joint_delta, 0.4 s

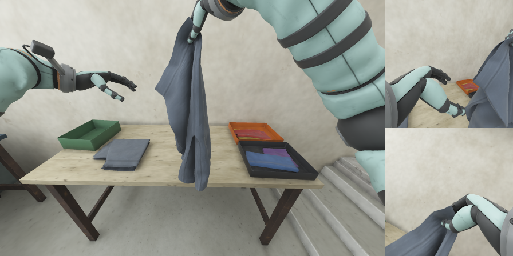R joints 116 41 -38 87 76 -96 99, 566 6 1400, 58 45 -68, 78 -6 62, 3, tips 12 32 103, 17 46 104, 4 48 104. L joints 80 76 -28 93 126 -64 67, 565 193 1268, 5 -84 -54, -98 6 -20, 66, tips 12 0 104, 18 -78 105, 3 -79 106. Torso joints 201. Base. Head 0 18. Camera 183 1 1353, 88 0 -47, 0 -100 0

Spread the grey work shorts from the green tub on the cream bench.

R501500500500501499500497t502513495i500492497m500496498 L546473488450529480540499t500500500i500500500m500500500 B500500500 E500500
